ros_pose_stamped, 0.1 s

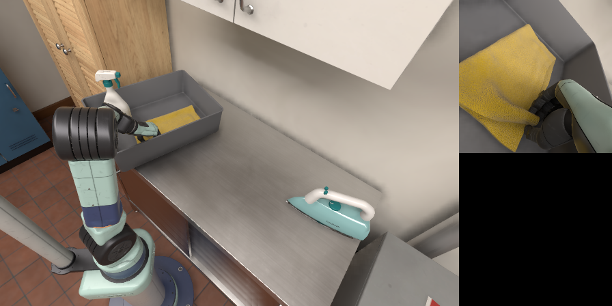R 85 418 30, 6 -4 -100, 84 54 3, 14, tips 15 30 124, 21 61 125, 4 57 126, -13 60 122, -27 63 109. Camera 290 -301 807, 12 64 -76, 99 -9 8
pose: {position: {x: 0.0853, y: 0.4176, z: 0.0300}, orientation: {x: 0.477, y: 0.878, z: -0.002, w: 0.033}}
gripper: {position: 0.0139}
thumb: {thumb_x: 0.0154, thumb_y: 0.0299, thumb_z: 0.1244}
index: {index_x: 0.0211, index_y: 0.0609, index_z: 0.1255}
middle: {middle_x: 0.0041, middle_y: 0.0567, middle_z: 0.1258}
ring: {ring_x: -0.0128, ring_y: 0.0602, ring_z: 0.1218}
little: {little_x: -0.0272, little_y: 0.0626, little_z: 0.1091}

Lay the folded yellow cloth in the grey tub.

pose: {position: {x: 0.0905, y: 0.4190, z: 0.0290}, orientation: {x: 0.477, y: 0.878, z: -0.002, w: 0.033}}
gripper: {position: 0.0049}
thumb: {thumb_x: 0.0154, thumb_y: 0.0349, thumb_z: 0.1244}
index: {index_x: 0.0211, index_y: 0.0559, index_z: 0.1255}
middle: {middle_x: 0.0041, middle_y: 0.0507, middle_z: 0.1253}
ring: {ring_x: -0.0127, ring_y: 0.0542, ring_z: 0.1218}
little: {little_x: -0.0272, little_y: 0.0576, little_z: 0.1091}
